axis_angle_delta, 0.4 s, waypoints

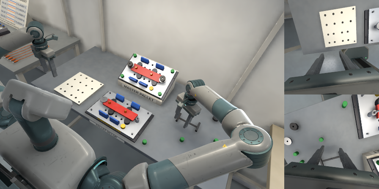R 597 -296 102, 0 0 -100, 42 91 1, 64. L 399 492 186, 0 0 -100, 0 -100 0, 66. Base. Camera -45 -347 867, 64 31 -71, 52 -85 9

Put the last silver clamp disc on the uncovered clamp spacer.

right position: -5.7 -15.6 -0.4; rotation: -0.02 0.04 1.00 6.7
left position: 0.0 -0.1 0.0; rotation: 0.99 0.10 0.05 0.1
base: 0.0 0.0 0.0
